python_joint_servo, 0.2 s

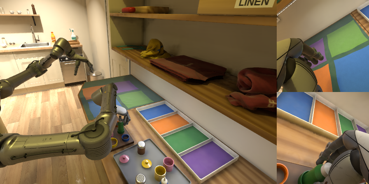R joints 79 54 -64 96 -125 93 -95, 675 -191 88, 0 0 -100, 87 -50 0, 32, tips 14 23 134, 26 71 136, 6 72 135, -11 47 60. L joints 74 62 -34 117 71 -103 61, 637 244 302, 0 0 -100, -100 0 0, 104, tips 9 10 133, 25 -112 135, 7 -113 135, -11 -113 131. Torso joints 581. Base. Camera 280 -839 699, 56 69 -46, 78 -62 2
right.servo_j([1.383, 0.939, -1.122, 1.678, -2.175, 1.628, -1.651])
right.gripper.move(0.032)
right.move_thumb(0.014, 0.023, 0.134)
right.move_index(0.026, 0.071, 0.136)
right.move_middle(0.006, 0.072, 0.135)
right.move_ring(-0.011, 0.047, 0.060)
left.servo_j([1.295, 1.082, -0.596, 2.033, 1.232, -1.806, 1.060])
left.gripper.move(0.104)
left.move_thumb(0.009, 0.010, 0.133)
left.move_index(0.025, -0.112, 0.135)
left.move_middle(0.007, -0.113, 0.135)
left.move_ring(-0.011, -0.113, 0.131)
torso.move(0.581)
base.move(0.000, 0.000, 0.000)

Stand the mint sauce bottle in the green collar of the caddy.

right.gripper.move(0.038)
right.move_thumb(0.013, 0.019, 0.134)
right.move_index(0.026, 0.076, 0.136)
right.move_middle(0.006, 0.077, 0.135)
